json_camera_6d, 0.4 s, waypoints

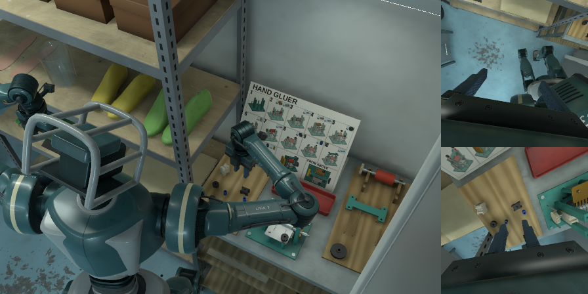R 73 84 1550, 2 62 78, 75 51 -42, 32. L -492 -17 1287, 2 62 78, 88 36 -31, 110. Base. Camera 1421, -2 -62 -79
{"right": {"position": [0.073, 0.084, 1.550], "rotation": [0.657, -0.597, 0.459, 0.753, 0.506, -0.420], "gripper": 0.032}, "left": {"position": [-0.492, -0.017, 1.287], "rotation": [0.468, -0.700, 0.540, 0.884, 0.355, -0.305], "gripper": 0.110}, "base": [0.000, 0.000, 0.000]}

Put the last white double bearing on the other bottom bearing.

{"right": {"position": [0.030, 0.048, 1.617], "rotation": [0.730, -0.547, 0.410, 0.683, 0.562, -0.466], "gripper": 0.032}, "left": {"position": [-0.492, -0.017, 1.287], "rotation": [0.468, -0.699, 0.541, 0.884, 0.355, -0.305], "gripper": 0.110}, "base": [0.000, 0.000, 0.000]}
